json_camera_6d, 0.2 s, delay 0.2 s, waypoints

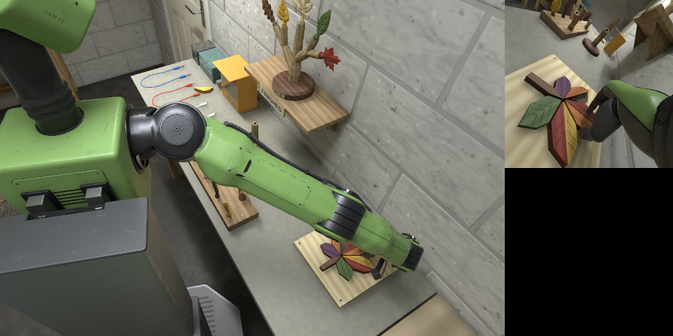R 339 250 1010, 13 53 84, -48 -71 52, 19, tips 15 23 125, 15 70 125, 6 43 74, -10 41 66. Base. Camera 986, 0 -64 -77
{"arm": {"position": [0.339, 0.250, 1.010], "rotation": [-0.869, 0.467, -0.163, -0.477, -0.706, 0.523], "gripper": 0.019, "thumb": [0.015, 0.023, 0.125], "index": [0.015, 0.070, 0.125], "middle": [0.006, 0.043, 0.074], "ring": [-0.010, 0.041, 0.066]}, "base": [0.000, 0.000, 0.000]}

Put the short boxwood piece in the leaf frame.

{"arm": {"position": [0.339, 0.237, 0.995], "rotation": [-0.867, 0.471, -0.162, -0.479, -0.699, 0.531], "gripper": 0.018, "thumb": [0.015, 0.024, 0.125], "index": [0.015, 0.070, 0.125], "middle": [0.006, 0.043, 0.075], "ring": [-0.010, 0.041, 0.065]}, "base": [0.000, 0.000, 0.000]}
